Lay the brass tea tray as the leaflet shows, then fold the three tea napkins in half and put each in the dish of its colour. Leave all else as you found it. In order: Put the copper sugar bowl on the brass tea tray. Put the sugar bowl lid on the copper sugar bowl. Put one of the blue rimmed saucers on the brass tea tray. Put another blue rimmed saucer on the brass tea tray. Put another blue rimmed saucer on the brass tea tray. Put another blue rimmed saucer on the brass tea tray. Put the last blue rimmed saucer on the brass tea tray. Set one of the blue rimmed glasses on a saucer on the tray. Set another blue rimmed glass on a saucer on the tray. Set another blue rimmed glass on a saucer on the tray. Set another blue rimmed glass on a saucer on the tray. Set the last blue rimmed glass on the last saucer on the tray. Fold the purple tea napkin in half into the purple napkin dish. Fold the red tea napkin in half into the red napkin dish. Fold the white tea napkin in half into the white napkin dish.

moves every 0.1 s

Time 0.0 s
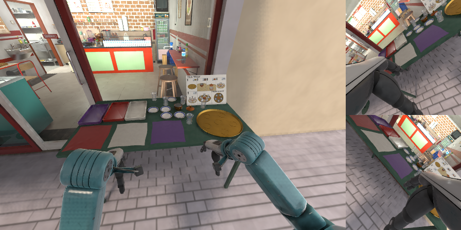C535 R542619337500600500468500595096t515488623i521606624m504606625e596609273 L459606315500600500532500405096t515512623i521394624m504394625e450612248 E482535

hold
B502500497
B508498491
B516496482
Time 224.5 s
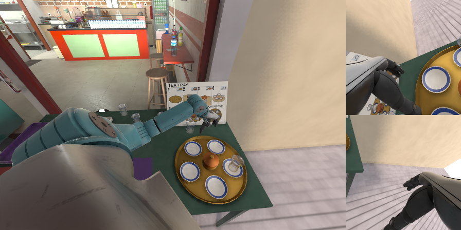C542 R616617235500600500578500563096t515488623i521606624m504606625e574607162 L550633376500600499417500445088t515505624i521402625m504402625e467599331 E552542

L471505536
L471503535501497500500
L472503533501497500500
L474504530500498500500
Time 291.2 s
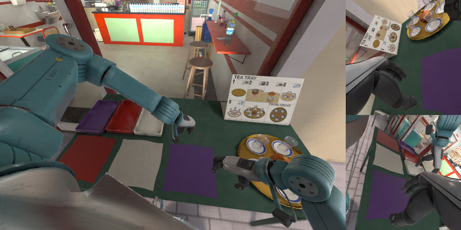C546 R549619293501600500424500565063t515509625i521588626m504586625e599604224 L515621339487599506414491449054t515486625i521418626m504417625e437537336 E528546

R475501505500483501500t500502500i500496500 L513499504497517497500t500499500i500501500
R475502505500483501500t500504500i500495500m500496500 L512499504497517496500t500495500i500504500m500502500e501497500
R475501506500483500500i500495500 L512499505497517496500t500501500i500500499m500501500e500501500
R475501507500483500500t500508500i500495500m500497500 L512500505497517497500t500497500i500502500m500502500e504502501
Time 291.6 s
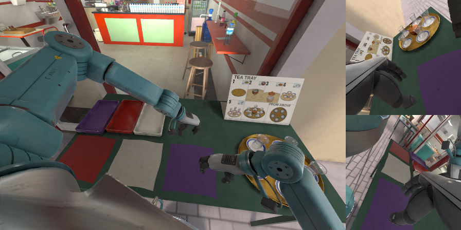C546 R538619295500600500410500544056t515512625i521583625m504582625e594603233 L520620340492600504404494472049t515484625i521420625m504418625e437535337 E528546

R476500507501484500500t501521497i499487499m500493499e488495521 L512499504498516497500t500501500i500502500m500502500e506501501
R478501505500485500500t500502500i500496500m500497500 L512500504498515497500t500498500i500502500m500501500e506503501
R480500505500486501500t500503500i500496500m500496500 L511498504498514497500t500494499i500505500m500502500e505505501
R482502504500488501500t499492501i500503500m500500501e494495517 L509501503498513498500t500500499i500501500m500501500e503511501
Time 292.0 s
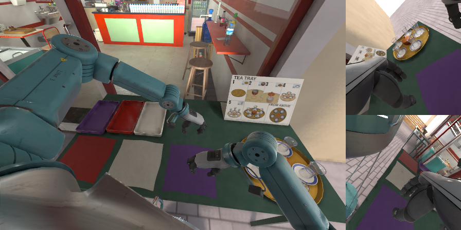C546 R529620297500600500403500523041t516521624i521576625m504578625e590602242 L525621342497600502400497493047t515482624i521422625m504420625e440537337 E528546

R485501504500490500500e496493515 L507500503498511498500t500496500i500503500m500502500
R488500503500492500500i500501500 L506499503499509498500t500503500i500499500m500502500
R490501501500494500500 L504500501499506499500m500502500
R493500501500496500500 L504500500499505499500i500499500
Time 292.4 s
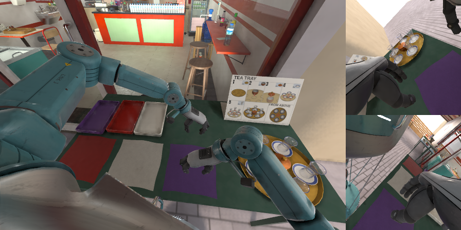C546 R524621298500600500401500511045t515517624i521577625m504577626e587599247 L528621343500600500400500506044t515482624i521423625m504422625e441541338 E528546

hold
R499500501500499500500
R500500500
hold
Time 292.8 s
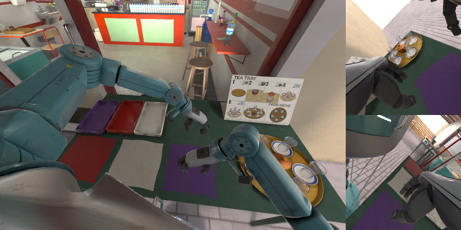C546 R523621298500600500400500509045t515517624i521577625m504577626e587599248 L529621343500600500400500509046t515483624i521423625m504423625e441542338 E528546

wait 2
R500501500
R500505500e503503501 L500504500e496512500
R500511500e506508502 L500511500e492529500
R500518500e508515503 L499519500e491542499
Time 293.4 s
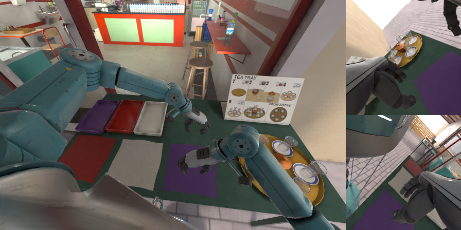C546 R523621298500600500400500509045t515517624i521577625m504577626e588599248 L529621343500600500400500509046t515483624i521423625m504423625e439546337 E528546

R500523501e507519503 L500524500e492547499
R500529501e507521501 L500529500e494549499
R500526500e506521501 L500527500e496542499
R500523500e505521502 L500523500e497536500
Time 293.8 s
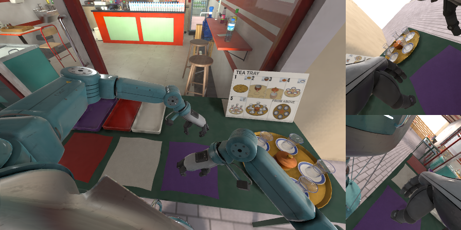C546 R522623296500600500400500509045t515517624i521577625m504577626e589598247 L527623341500600499400500509046t515483624i521423625m504423625e435556335 E528546

R500520500e505521503 L500521500e498533501
R500521500e505521504 L500521500e498533501
R500522500e505521503 L500522500e498534501
R500521500e505521503 L500521500e498533501
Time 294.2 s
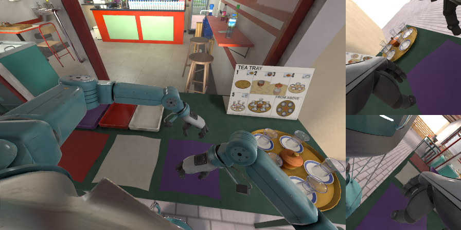C546 R521623294500600500400500509045t515517624i521577625m504577626e590598246 L526623339500600500400500509046t515483624i521423625m504423625e433560333 E528546

R500520500e505521504 L500520500e499532501
R500520500e505521504 L500520500e499533500
R500520500e506520505 L500520500e499535500
R500516500e507519507 L500515500e498533500
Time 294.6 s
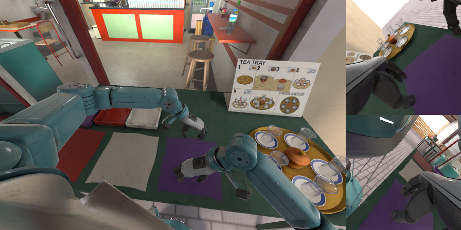C546 R519622291500600500400500509045t515517624i521577625m504577626e591597245 L525622336500600500400500509046t515483624i521423625m504423625e431565330 E528546

R500509500e506512507 L500508500e499527499
Re504503504 Le499515498
hold
R500500499
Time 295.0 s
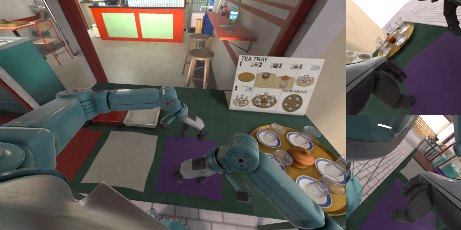C546 R518620290500600500400500509045t515517624i521577625m504577626e592596246 L524620335501600500400501509046t515483624i521423625m504423625e430568328 E528546

hold
hold
R500505501 L500506500
R500510501 L501510500
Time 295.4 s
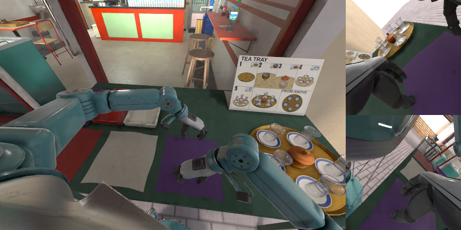C546 R519621290500600500400500509045t515517624i521577625m504577626e592596246 L524621335500600500400500509046t515483624i521423625m504423625e430569328 E528546

R501513501 L501513500
R501513501 L502513501
R500513501500500501500 L502514501501500501500
R500513501 L502513501
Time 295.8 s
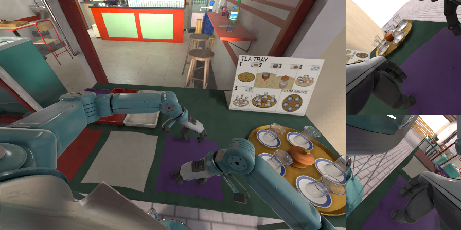C546 R519626290500600500400500509045t515517624i521577625m504577626e592598244 L525626335500600500400500509046t515483624i521423625m504423625e431571328 E528546

R501512501 L501513501
R501511501 L501511500
R500510501 L501510500
R500508501 L500508500
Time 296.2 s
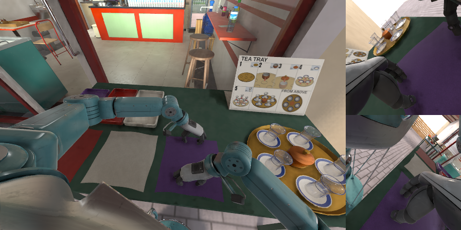C546 R519631291499600500400499509045t515517624i521577625m504577626e591599242 L526631335499600500400499509046t515483624i521423625m504423625e432573327 E528546

R500506500 L500507500
R500504500 L500505500
hold
hold
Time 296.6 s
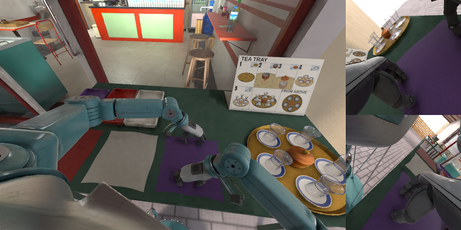C546 R519632291499600500400499509045t515517624i521577625m504577626e591599242 L526632336500600500400500509045t515483624i521424625m504423625e432574327 E528546

R501502500500500501500 L499503500499500499500
R501502500500500502500t500503500i500498500m500497500 L499503500499500498500t500498500i500502500m500502500
Rt501509499i500495499m500497499 Lt500494500i500503500
Rt501519497i500489498m500494498 L500503500500500500500t501483498i500511499m500505499
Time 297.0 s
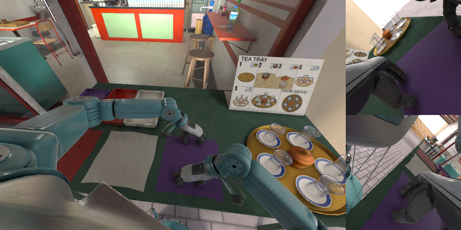C546 R519632291498600500400498509043t515517624i521575625m504575625e591599241 L526632336502600500400502509043t515483624i521425625m504425625e432574327 E528546

Rt502525494i500486497m500492498 Lt502472493i500517496m500509498
Rt500499500i500503501m500500501
Rt500491502i500505502m500500501 Lt502478493i500512496m500509498
Rt499487503m500502501 L499501500t499517505i500489503m500497502
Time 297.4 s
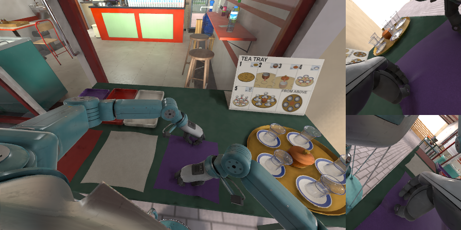C546 R519632291497600500400497509027t516529623i521570625m504571625e591599241 L526633335502600500400502509004t517456618i521442621m504433623e432574326 E528546

Rt499492502
Rt499492501 Lt498521506m500492503
Rt500492501 Lt499512502i500493501m500493502
Rt500497501i500498500m500498500 Lt499507502i500499501m500498502
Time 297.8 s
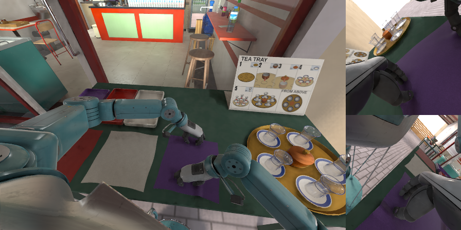C546 R519632291497600500400497509032t515525624i521572625m504572625e591599241 L526632335502600500400502509029t516473624i521429625m504429625e432574326 E528546

Rt500503500i500496499m500499500 Lt499507501
Rt500499501i500498500m500498500 Li500502500
Rt500505499i500495499 Lt499506501i500502500m499499501
Rt501512497i500492498m500496499 Lt499500501i500504500m500503500
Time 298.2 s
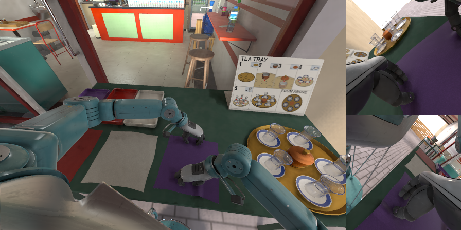C546 R519632291497600500400497509028t515526624i521569625m504570625e591599241 L526632335502600500400502509031t515476624i521430625m504430626e432574326 E528546

Rt502521494i500485496m500492498 Lt500491498i500507498m500504498
Rt503527491i499483495m500490497 Lt502479494i500514496m500509497
Rt499491503i500506502m500500501 Lt502473491i500516495m500510496
Rt499490504i500506503m500502501 Lt502482495i500509498m500506499
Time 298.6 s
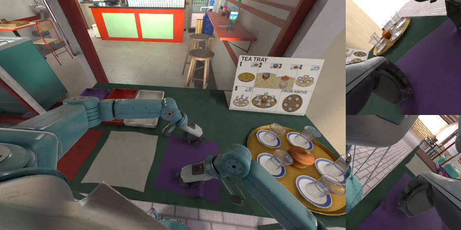C546 R519633291498600500400498509000t517544619i520556622m504562623e591599241 L526633335502600500400502509005t516460620i521443622m504437623e432574326 E528546

Rt498485505i501508503m500503502 Lt501489496i499507498m500506499
Rt499492502 Lt501495499i499505499
Rt499496502i500500501m500499501 Lt499514505i500494503m500498502
Rt500501500i500498500 Lt499512505
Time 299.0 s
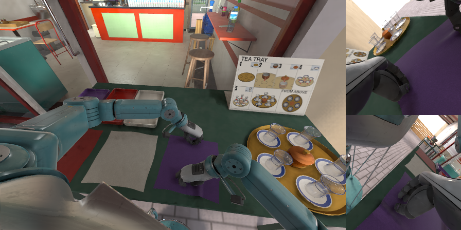C546 R519632291497600500400497509015t515534623i521563625m504565625e591599241 L526633335502600500400502509000t516456620i520444623m504442623e432574326 E528546

Rt501512497i499491498m500496499 Lt499512504i501493503
Rt502522492i499485494m500493497 Lt499507502i501493502
Rt502523491i499485494m500492497 Lt499504502i501497502m500501501
Rt502519491i500488494m500493497 Lt500499500i500499500m500500501
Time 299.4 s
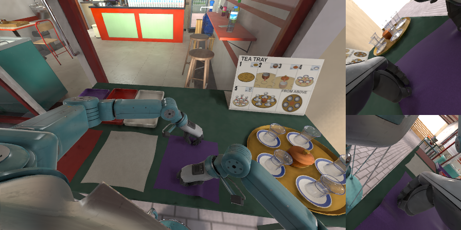C546 R519633291497600500400497509000t516546620i520555623m504558623e591599241 L526632335502600500400502509008t516463623i521441625m504439625e432574326 E528546

Rt502514494i500489496 Lt500491497i500505498m500503499
Rt500488504i501506502m500505503 Lt501482494i499511496m500506498
Rt501496502i499500500m500502502 Lt502481493i499512496m500507498
Rt500490504i500503502m500503503 Lt503480491i499513495m500508497
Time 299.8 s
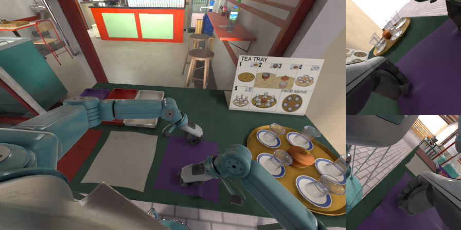C546 R519633291497600500400497509000t515542622i521557624m504559624e591599241 L526633335502600500400502509000t515454621i521445623m504443624e431574326 E528546

Rt500498502i500502501m500501501 Lt500509504i500497502m500498502
Rt501509497i500495498m500498499 Lt501504502i500500501m500498501
Rt502520491i499488495m500493497 Lt502493498i500507498m500502500
Rt503525488i499484493m500491496 Lt500500502i500501501m500503501
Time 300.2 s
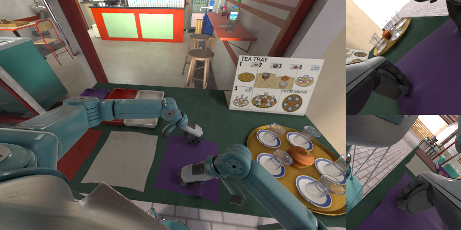C546 R519633291497600500400497509000t515546621i521555623m504556623e591599241 L526632335502600500400502509000t515457623i521446624m504444624e432574326 E528546

Rt503521489 Li500502501
Rt500491504i500503502m500503503 Lt500501502i500502501m500503501
Rt501494504i500500502m500500503 Lt500497500i500504500m500504500
Rm500499502 Li500505499m500505500
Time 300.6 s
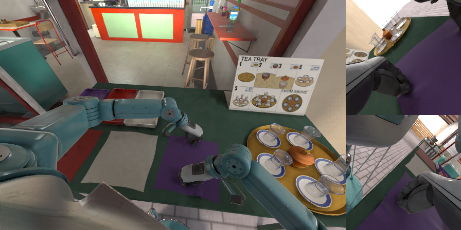C546 R519632291497600500400497509000t514544623i521555625m504555625e591599241 L526632336502600500400502509000t515456625i521447626m504448625e431574326 E528546

Rt501501502i500497501m500496501 Lt500496500i500506499m500505500
Rt501503501i500495500m500495500 Lt501495498m500502499
Ri500494500m500495500 Lt502481492i498514494m501506496
Rt500503499i500493498m500494499 Lt504467485i497523489m501512494
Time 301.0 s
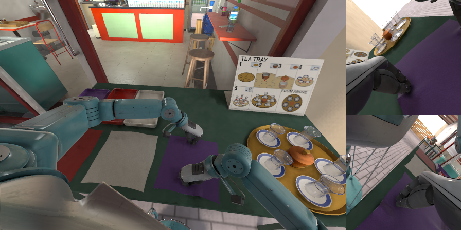C546 R519632291497600500400497509000t515544625i521554627m504551626e591599241 L526632336502600500400502509000t515456625i521448626m504450625e432574326 E528546

Rt501511496i499490496m500495498 Lt505465483i497525488m501513494
Rt503524491i498482493m501491496
Rt505535483i497477488m501488493 Lt506468484
Rt505536482i497477488 Li496524488
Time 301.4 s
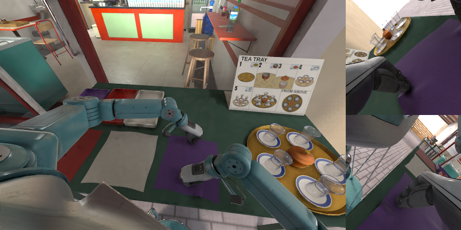C546 R519632291497600500400497509000t514545625i520550626m505547625e591599241 L526632336502600500400502509000t514453624i522450626m505452625e432574326 E528546

Lm500511494
hold
Rt505534483
hold
Lt505468483
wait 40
R499498500t504531484i496479489 L499499499t505470485i496522489m500510494
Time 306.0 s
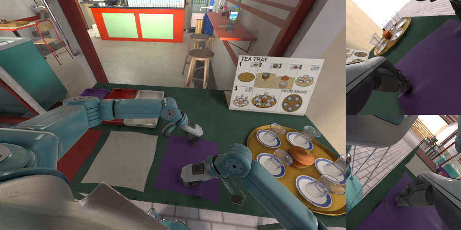C546 R519632291497600500400497509000t515547625i522550626m506547625e591599241 L526632336502600500400502509000t514452624i522450626m505452625e432574326 E528546

R499494500500500499500t503521491i497485493m499494496 L499495499500500501500t503480491i497515493m500506496
R499492500t501500498i498499498m499504499 L500492499500500501500t502500498i499499499m500496499
R500493500t501497500i499499500m499503501 L500492500t500503500i499501499m499498500
R500496500t501492500i500506500m499508501 L500495500t500509500i499497499m499493500
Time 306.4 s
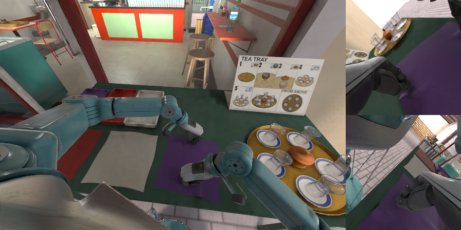C546 R519629291498600500400498509000t515544624i521553626m505550625e591599242 L525630335501600500400501509000t515455624i522447626m505450625e431573327 E528546

R500498500t500488500i500511501m499510501 Lt500513501i499492500m499489501
Rt500484500i500514499m500515500 Lt500518500i500486500m500487500
Rt500481500i500517499m500514499 Lt500519500i499483500m500482500
Rt500481500i500517499m500516500 Lt500519500i500482500m500481500
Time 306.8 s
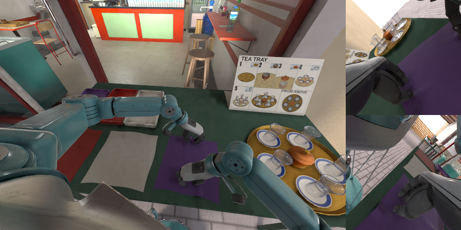C546 R519629291498600500400498509026t515526625i521569625m504565625e592598242 L525629335501600500400501509026t515473624i521432626m504433625e431573327 E528546

Rt500481500i500518500m500518501 Lt500519500i499482499m500480500
Rt500481500i500518500m500520501 Lt500519500i500482500m500481500
Rt500481500i500518500m500522500 Lt500519500i500482500m500482500
Rt500481500i500518500m500521500 Lt500519500i500484500m500482500
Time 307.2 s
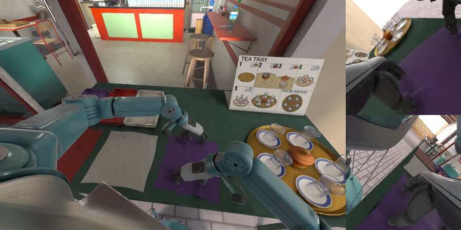C546 R519629291498600500400498509072t515503625i521591626m504590626e592598242 L525629335501600500400501509072t515496625i521409626m504409625e431573327 E528546

Rt500485499i499511500m500516499 Lt501515500i500485500m500485500
Ri500508499 Lm500491500
L501500500
Rm500501500 Lt500501500
